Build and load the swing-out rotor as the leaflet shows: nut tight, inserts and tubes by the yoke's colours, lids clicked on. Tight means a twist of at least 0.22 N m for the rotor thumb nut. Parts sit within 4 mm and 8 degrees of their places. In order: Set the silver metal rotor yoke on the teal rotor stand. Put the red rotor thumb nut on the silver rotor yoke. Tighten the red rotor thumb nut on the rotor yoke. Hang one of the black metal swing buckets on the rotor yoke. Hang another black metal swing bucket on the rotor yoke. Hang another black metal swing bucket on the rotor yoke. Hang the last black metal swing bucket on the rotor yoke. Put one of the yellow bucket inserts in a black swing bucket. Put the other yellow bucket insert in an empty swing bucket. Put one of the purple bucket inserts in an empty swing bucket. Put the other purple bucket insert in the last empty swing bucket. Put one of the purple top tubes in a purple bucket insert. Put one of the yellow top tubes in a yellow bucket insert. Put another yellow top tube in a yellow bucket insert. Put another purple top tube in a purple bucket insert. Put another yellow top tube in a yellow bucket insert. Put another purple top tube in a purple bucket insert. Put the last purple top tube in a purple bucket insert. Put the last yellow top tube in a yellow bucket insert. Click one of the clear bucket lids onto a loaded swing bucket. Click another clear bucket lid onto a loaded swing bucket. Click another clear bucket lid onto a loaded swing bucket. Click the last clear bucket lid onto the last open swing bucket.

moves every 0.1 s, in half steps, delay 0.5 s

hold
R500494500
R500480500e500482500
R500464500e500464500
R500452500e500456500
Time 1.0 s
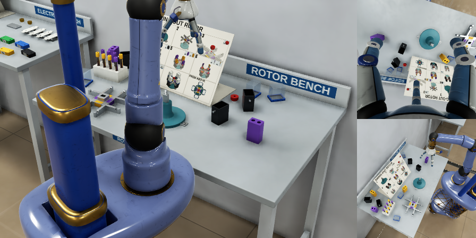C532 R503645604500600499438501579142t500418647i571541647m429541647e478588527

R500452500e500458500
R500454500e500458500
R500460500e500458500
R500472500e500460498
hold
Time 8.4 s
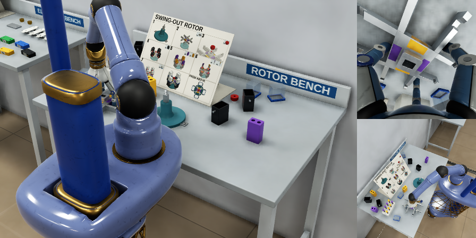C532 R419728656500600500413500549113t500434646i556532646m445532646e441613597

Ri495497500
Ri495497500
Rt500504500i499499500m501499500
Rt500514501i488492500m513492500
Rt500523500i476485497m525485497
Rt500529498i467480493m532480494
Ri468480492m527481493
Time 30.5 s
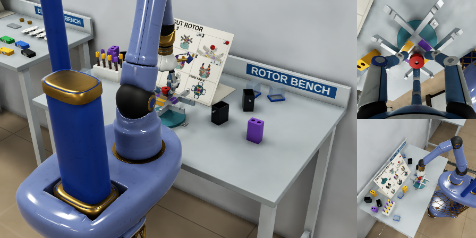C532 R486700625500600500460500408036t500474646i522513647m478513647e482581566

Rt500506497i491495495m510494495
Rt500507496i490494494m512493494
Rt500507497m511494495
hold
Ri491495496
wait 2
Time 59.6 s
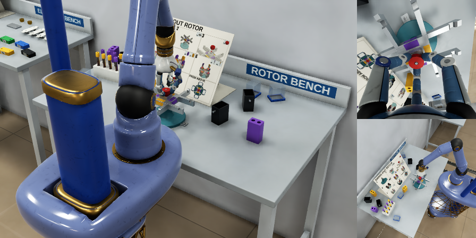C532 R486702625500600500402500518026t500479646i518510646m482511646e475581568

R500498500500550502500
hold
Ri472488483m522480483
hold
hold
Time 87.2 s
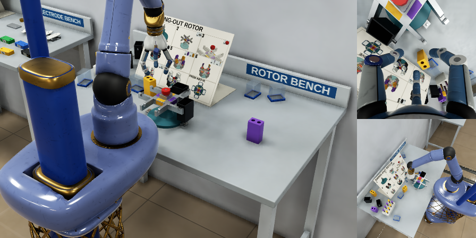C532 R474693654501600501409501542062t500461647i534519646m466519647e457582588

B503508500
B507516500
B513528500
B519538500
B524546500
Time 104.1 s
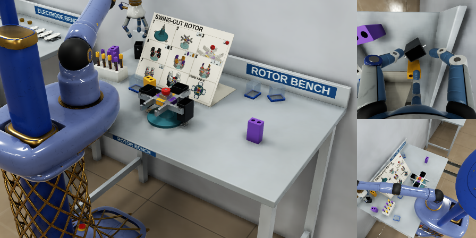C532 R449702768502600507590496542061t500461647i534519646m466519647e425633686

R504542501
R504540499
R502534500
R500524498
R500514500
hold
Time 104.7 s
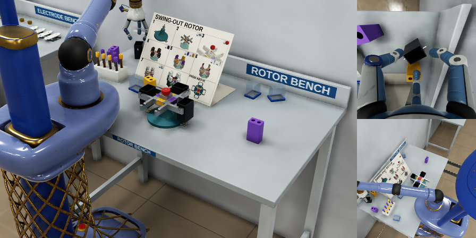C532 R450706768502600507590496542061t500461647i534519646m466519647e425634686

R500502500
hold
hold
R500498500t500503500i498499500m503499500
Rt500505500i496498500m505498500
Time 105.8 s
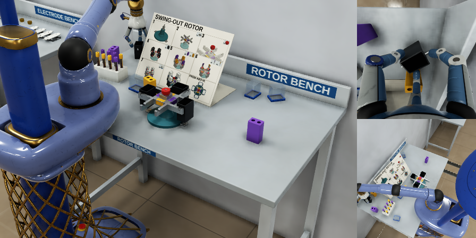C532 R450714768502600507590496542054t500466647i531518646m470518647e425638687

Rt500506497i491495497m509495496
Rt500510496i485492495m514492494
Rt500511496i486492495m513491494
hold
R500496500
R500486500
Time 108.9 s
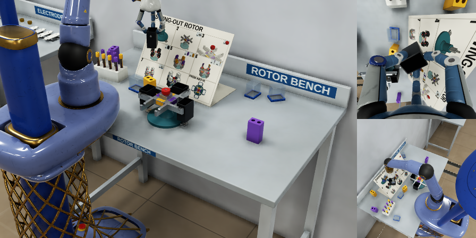C532 R472671699501600508590496543040t500471646i522513644m474514646e421578637

Ri495496498 B497501500
B487504500
B473508500
B462510500
Ri496497499m510488494 B455512500
R500498498 B454512500
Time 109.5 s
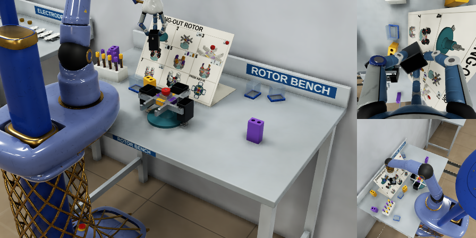C532 R473672698502600507590495543040t500471646i522513644m474514646e422578638

B457511500
B465509500
B478506499
hold
hold
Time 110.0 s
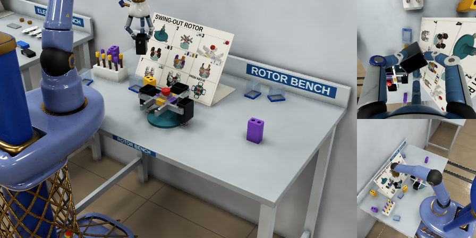C532 R456672685502600507590495543041t500470646i523513645m474514646e405578624

hold
hold
hold
hold
R504500489500496500500
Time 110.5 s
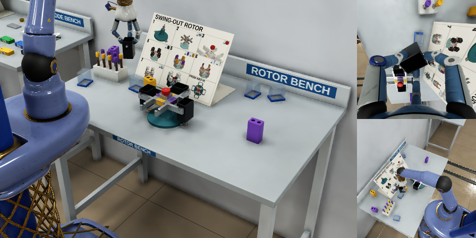C532 R449672678502600507590495543041t500470646i523513645m474514646e397578617

R507500476500492500500
R514502454500484500500
R522506435498476498500
R527508420498470498500
R529508411498468500500
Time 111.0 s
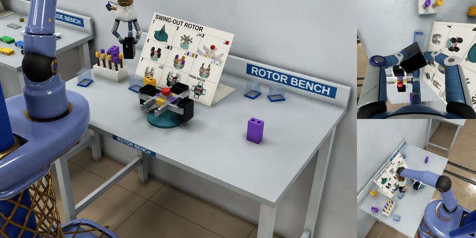C532 R448672678502600507590495543041t500470646i523513645m474514646e397578617

R529508409498468500500i497497499
R529508411498468498500
R529508409498466498500
R529508409498466500500
R529508411498468500500
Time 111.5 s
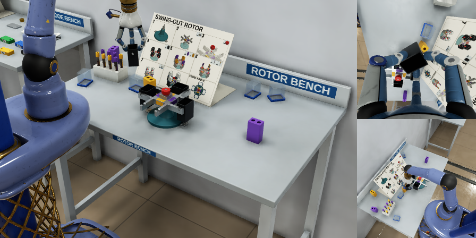C532 R453674661501600507579495561041t500470646i523513645m474514646e398576610

R529510411496468499500
R529512411498466498500
R528514416498466498500
R524520425498468500500
R520526436498470500500
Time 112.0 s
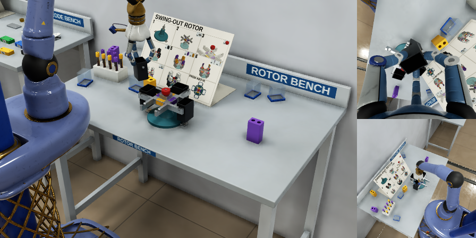C532 R461676636498600507556495583041t500470646i523513645m474514646e399573600

R516530453498474498500
R512530471498478498500
R505526485498486500500
R501518496500492500500
R500508500
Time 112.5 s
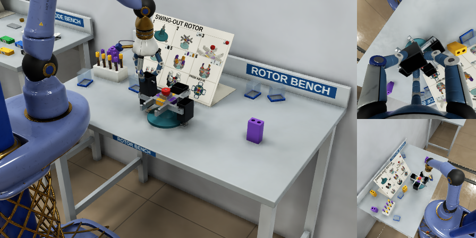C532 R468681614496600505528496596041t500470646i523513645m474514646e403574597

hold
R500500500
hold
hold
hold
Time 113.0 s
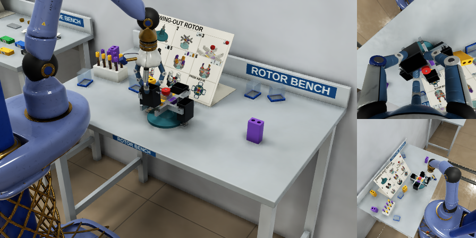C532 R470688608496600504513496599041t500470646i523513645m474514646e409575599

hold
hold
R500498498
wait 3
R500502498500498502500
R498506498503496505500
R498510498503496505500
R498514498503496503500
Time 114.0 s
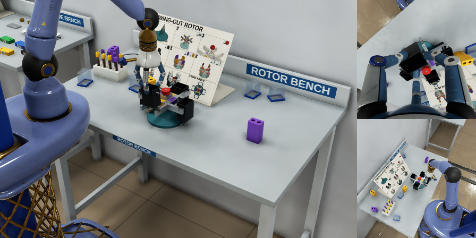C532 R470688608496600504513496599041t500470646i523513645m474514646e408575599

R498514498
R500512500
R500506500
hold
hold
hold
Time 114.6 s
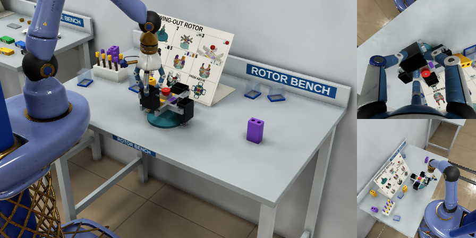C532 R470690607492600506510495599041t500470646i523513645m474514646e411576600

hold
R500512500
R500526500
R502536500
R500542500
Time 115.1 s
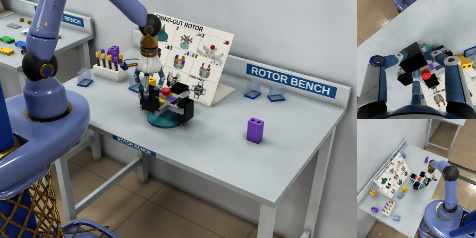C532 R469692607492599506510494599041t500470646i523513645m474514646e412577601

R500538500
R500532500500500500500t499508498i498498499m508492497
R500522498t500503499i499499500m503497499
R500512500t500499500i501500500m499500500
R498506500t500499500i501501500m499500500
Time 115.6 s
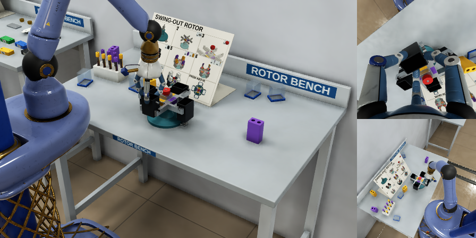C532 R470700607492599506510494599041t500470646i523513645m474514646e417579604

Rt500498500i502501500m499500500
Rt500498500i503502500m498500500
Rt500494500i506504501m495502500
Rt500494500i507505501m493504500
Ri506504501m495503500
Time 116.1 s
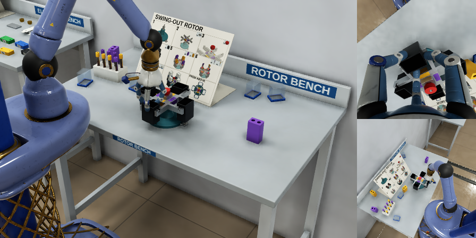C532 R470705607492599506510494599043t500469646i524513645m473515646e421581605

Ri504503501m498502500
Rt500499500
Ri502501500
hold
hold
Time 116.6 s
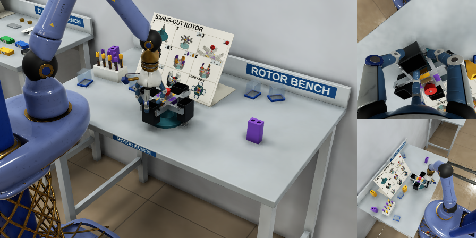C532 R469705607492599506510494599056t500463646i530517646m467518647e421581605

hold
hold
hold
hold
hold
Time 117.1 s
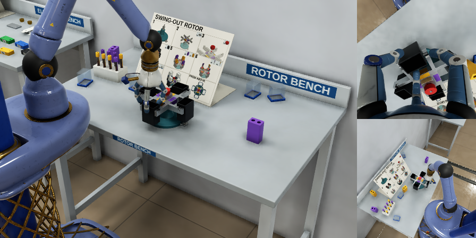C532 R469705607492599506510494599061t500462646i533519646m466519647e421581605

hold
hold
hold
hold
hold
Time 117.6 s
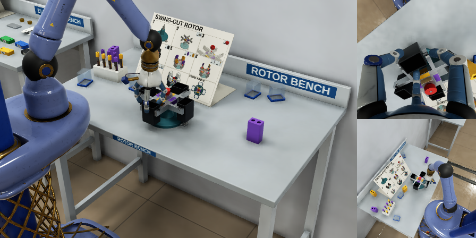C532 R469705607492599506510494599061t500462646i534519646m466519647e421581605

hold
hold
hold
R500486500
R501470504t500502500i498499500m502499500
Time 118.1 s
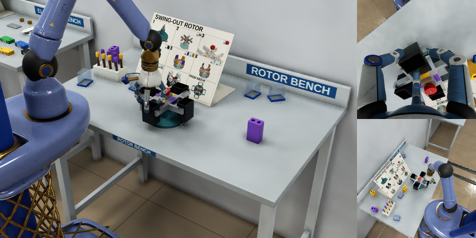C532 R469705607492599506510494599061t500462646i534519646m466519647e421581605

R499454523498502500500i497498500m503498500
R498448548498506500500t500506499i492496498m508496498
R495462579498510498500t500501500i499500500m501500500
R496484599497512497500t500505499i495497499m505497499e480504537
R496498610497512497500t500499501i502501501m498501501
R494502610498514498500
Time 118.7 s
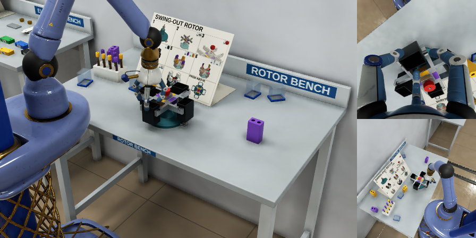C532 R469701608492599506510494599060t500462646i533519646m467519647e417579604

R494502608498514498500
R494504608497512497500t500499500
R495504606499512496500
R495504604499514496500
R496510589499512496500
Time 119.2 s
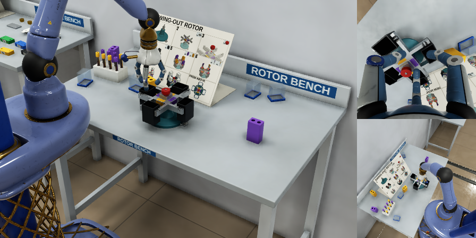C532 R469695633495600503520498598050t500466646i529517646m471517646e412581614

R497516570499510496500
R498518544
R500518518502504498500
R501512506
hold
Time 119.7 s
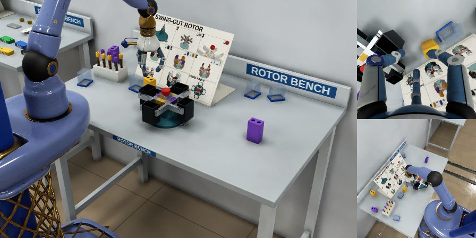C532 R468696661498600500533500595054t500465647i530518646m470518647e411588629

hold
R500498498
hold
hold
R498508500
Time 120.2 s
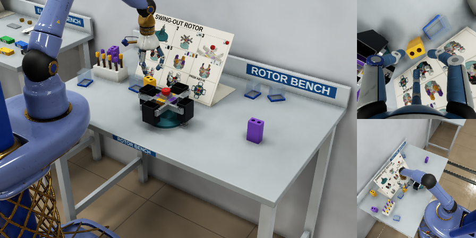C532 R468700670500600500537500593054t500465647i530518646m470518647e411591633

R498520498500502500500
R498532498500504500500
R498540498500504500500
R498540498500504500500e506518519
R500532500e506516517
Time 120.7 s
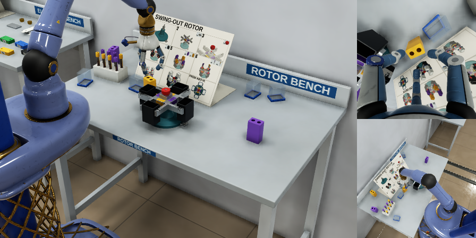C532 R467700670500600500537500593054t500465647i530518646m470518647e411591633

R500522500
R500514498
hold
hold
R500500500
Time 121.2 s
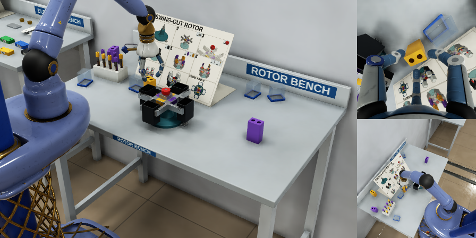C532 R467709670500600500540500592054t500465647i530518646m470518647e413595637

hold
Rt500503500i498499500m502499500
Rt500505500i496498500m504498500
Rt500505500
Rt500505500i496498500m504498500
Rt500505500i496498500m504497500
Rt500505500i496498500m504497500
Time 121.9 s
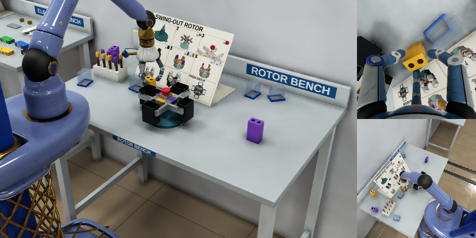C532 R467712669500600500540500592054t500465647i530518646m470518647e414596638

Rt500505500i496498500m504497500
Rt500505500i501500500m501500500
Rt500503498i496497498m505497498
Rt500507497i490494496m511494495
Rt500510496i485491494m515490493
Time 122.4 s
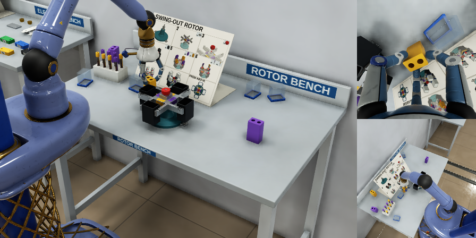C532 R467712669500600500540500592041t500473647i525515646m475514647e414596638

Rt500510496m514491494
R500496500i487493495
R500486500i488494495
R500472500
R500450498
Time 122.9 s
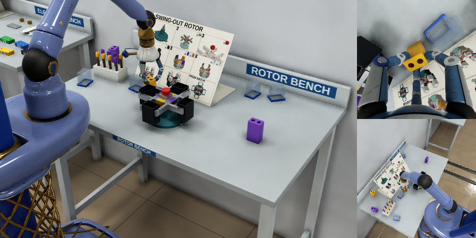C532 R467712669500600500540500592037t500475646i524514646m477514646e414596638

R501426496
R502414481500498500500
R502412465500496500500
R504422444498492500500
R504436425498490500500
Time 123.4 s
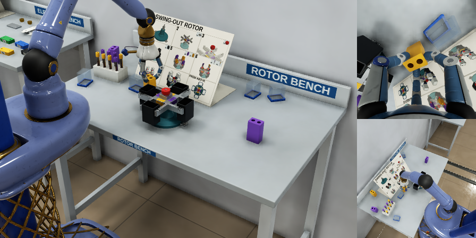C532 R467708669500600500540500592035t500475646i522513646m477513646e412593635

R505456413498490500500
R505470405498490500500
R506478400498488500500
R506484398498488500500
R506486400498488500500
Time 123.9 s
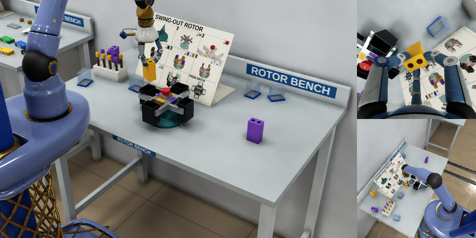C532 R467686660501600500536499593035t500476646i522513646m477513646e406582620

R506486400498488500500
R506492400498488500500
R507500404498488500500
R506514425498488500500
R504526444498488500500
